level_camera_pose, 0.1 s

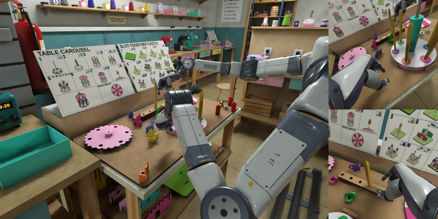R -10 355 1069, -27 88 -39, -80 1 59, 16, tips 15 25 124, 15 69 126, 6 43 74, -10 41 66, -22 39 60. L 39 384 691, 28 93 25, 66 0 -75, 11, tips 15 -28 125, 15 -65 126, 6 -43 74, -10 -40 66, -22 -39 59. Base. Camera 471, 0 39 92, 100 0 0
R497589517473588461420501559016t500500500i500500500m500500500r500500500l500500500 L510596423528593525566500425011t500500500i500500500m500500500r500500500l500500500 B500500500

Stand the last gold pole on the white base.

R495590517471588463421500562016
